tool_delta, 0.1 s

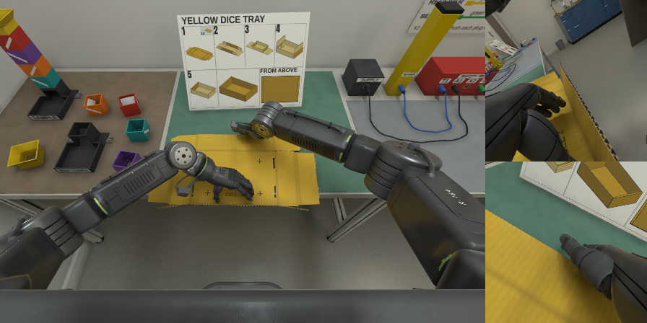R 2 607 443, -29 92 -25, -1 26 97, 0, tips 54 80 67, 20 68 88, 4 70 94, -11 66 89, -27 58 76. L -26 607 262, 17 96 -21, -99 17 -2, 81, tips 13 6 103, 18 -89 104, 3 -90 105, -11 -90 102, -24 -88 86. Base. Head 0 57. Camera 1424, 0 84 54, 100 0 0

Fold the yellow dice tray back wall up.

R500500500t500501500i500500500m500500500r500500500l500500500 L500500493500499500500t499500500i500500500m500500500r500500500 B500500500 E500500
